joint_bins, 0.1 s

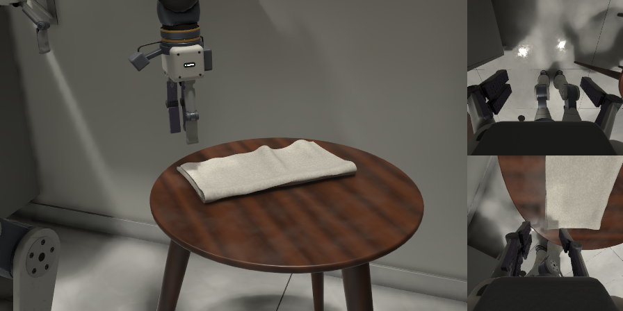R joints 142 -4 -20 127 123 -24 -80, 295 -300 548, 0 -1 -100, -76 -65 0, 52. L joints 131 24 65 123 88 67 -83, 329 66 653, 0 0 -100, 0 -100 0, 120. Torso joints 321. Camera -475 -666 874, 86 31 -41, 33 -94 -2

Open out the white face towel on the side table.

128 128 128 128 128 128 128 104 128 128 128 128 128 128 128 255 128
